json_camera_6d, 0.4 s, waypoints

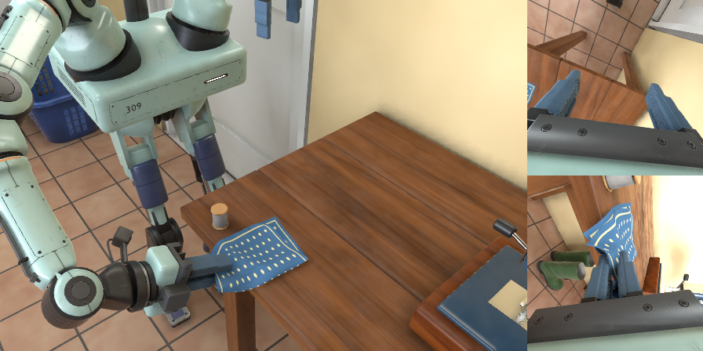R -69 147 724, 78 -4 63, 31 -84 -44, 14. L 31 -307 923, 0 77 64, 60 -51 62, 91. Camera 591, 0 -77 -64
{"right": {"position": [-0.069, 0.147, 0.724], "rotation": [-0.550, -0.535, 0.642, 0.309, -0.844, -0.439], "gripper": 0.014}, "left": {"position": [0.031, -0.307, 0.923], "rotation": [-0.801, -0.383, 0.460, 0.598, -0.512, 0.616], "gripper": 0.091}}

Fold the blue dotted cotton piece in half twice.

{"right": {"position": [-0.062, 0.149, 0.732], "rotation": [-0.545, -0.536, 0.645, 0.288, -0.842, -0.456], "gripper": 0.007}, "left": {"position": [0.031, -0.307, 0.923], "rotation": [-0.801, -0.383, 0.460, 0.598, -0.512, 0.616], "gripper": 0.091}}
